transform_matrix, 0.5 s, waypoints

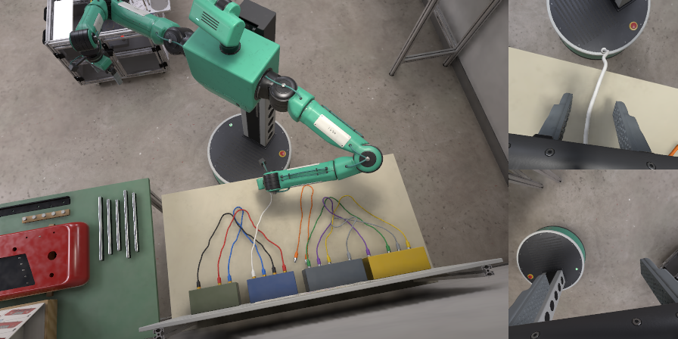R 347 -434 375, 0 0 -100, 0 -100 0, 110. L 308 329 68, -22 -23 -95, -72 69 0, 50. Base. Camera 729 568 1546, -28 -21 -94, -53 84 -3
right matrix: 1.000 0.001 -0.001 0.347 0.001 -1.000 0.002 -0.434 -0.001 -0.002 -1.000 0.375; gripper: 0.110
left matrix: -0.656 -0.723 -0.218 0.308 -0.687 0.691 -0.226 0.329 0.314 0.002 -0.949 0.068; gripper: 0.050
base: 0.000 0.000 0.000

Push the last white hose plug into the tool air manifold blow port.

right matrix: 1.000 0.001 -0.002 0.347 0.001 -1.000 0.001 -0.434 -0.002 -0.001 -1.000 0.375
left matrix: -0.658 -0.721 -0.220 0.290 -0.685 0.693 -0.224 0.315 0.314 0.003 -0.949 0.016
